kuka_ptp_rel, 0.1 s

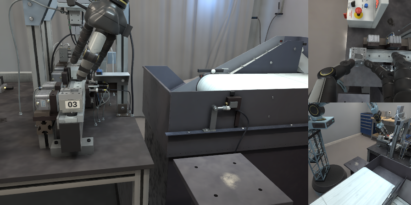R joints 3 49 10 96 -148 -18 -162, 846 138 358, 31 31 -90, 70 -71 0, 25, tips 0 -25 176, 30 98 175, 0 23 178, -30 107 171. Torso joints 680. Camera 370 577 484, 49 -81 -32, -85 -53 4

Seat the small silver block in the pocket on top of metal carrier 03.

PTP_REL {A1 -0.68, A2 0.62, A3 -0.28, A4 -0.73, A5 0.02, A6 0.06, A7 0.41}
GRIP(10.5)
